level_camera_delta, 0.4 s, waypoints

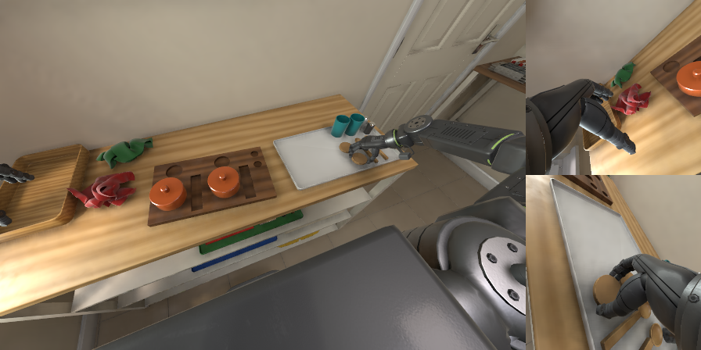R 382 527 450, -1 100 1, -85 -2 53, 54, tips 13 6 105, 20 71 105, 5 73 105, -8 35 50, -17 34 45. L -478 302 158, 0 100 0, 34 0 -94, 81, tips 13 10 103, 18 -89 104, 3 -90 105, -11 -90 102, -24 -88 86. Base. Head -20 55. Camera 1413, 0 82 57, 100 0 0

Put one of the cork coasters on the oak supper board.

R481470501500501500485t499506500i500497500m500497500r500500500l500500500 L500500500 B500500500 E501500
